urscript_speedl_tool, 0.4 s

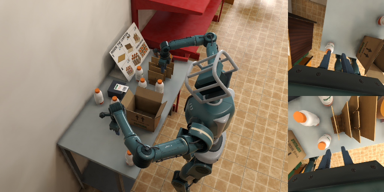R 129 1359 1351, 1 100 0, 42 -1 91, 33. L -155 1278 781, 0 100 0, 39 0 92, 33. Base. Camera 2432, -1 78 63, 100 1 0

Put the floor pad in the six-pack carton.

speedl(in_tool([0.001, 0.000, -0.001, 0.00, 0.00, 0.00]), a=5) # right
rq_move(179) # right
speedl(in_tool([-0.001, -0.001, 0.000, 0.00, 0.00, 0.00]), a=5) # left
rq_move(179) # left
set_base([0.014, -0.033, 0.000])
